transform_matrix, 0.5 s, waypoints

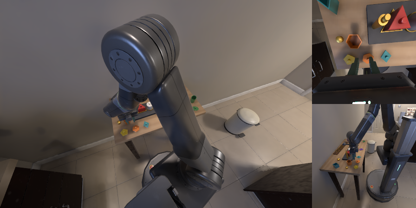R -71 429 901, 0 0 -100, 97 -24 0, 30. Base. Head 54 52. Camera -128 63 1519, 36 50 -79, 81 -58 0
matrix: 0.241 0.970 0.003 -0.071 0.970 -0.241 -0.003 0.429 -0.003 0.003 -1.000 0.901; gripper: 0.030
base: 0.000 0.000 0.000
head: 0.950 0.915

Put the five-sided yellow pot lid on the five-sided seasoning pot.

matrix: -0.020 1.000 -0.002 -0.142 1.000 0.020 0.002 0.420 0.002 -0.002 -1.000 0.868
